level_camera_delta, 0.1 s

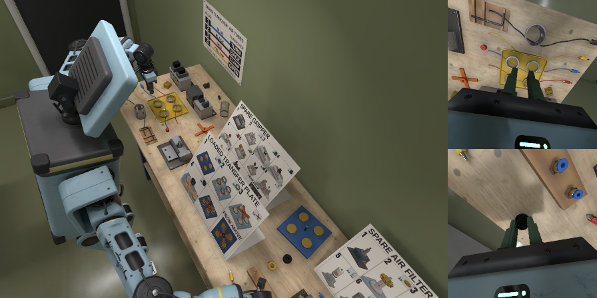R 168 1134 163, 1 100 0, 100 -1 1, 21. L -303 997 1137, 1 100 1, -52 0 85, 21. Base. Camera 1170, 5 79 62, 100 -6 0

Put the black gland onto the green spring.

R498457501500500500493 L500500500 B500500500
